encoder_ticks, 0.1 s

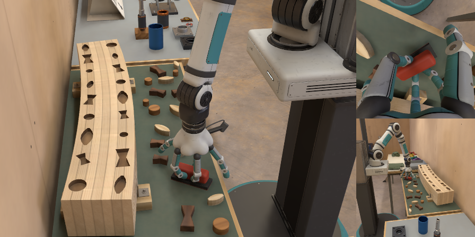R joints -36 38 123 -1 19 -21, 402 246 36, 1 0 -100, 54 84 0, 30, tips 0 -23 146, 89 -29 145, 13 19 145, -14 19 145, -111 -36 130. Torso joints 695. Base. Camera 580 1144 826, -13 -82 -56, -99 15 0
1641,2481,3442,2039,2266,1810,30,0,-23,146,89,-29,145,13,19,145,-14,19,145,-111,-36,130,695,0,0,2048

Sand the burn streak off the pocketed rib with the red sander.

1642,2487,3441,2043,2260,1806,15,0,-16,143,89,-29,145,12,13,143,-13,14,143,-111,-36,130,695,0,0,2048
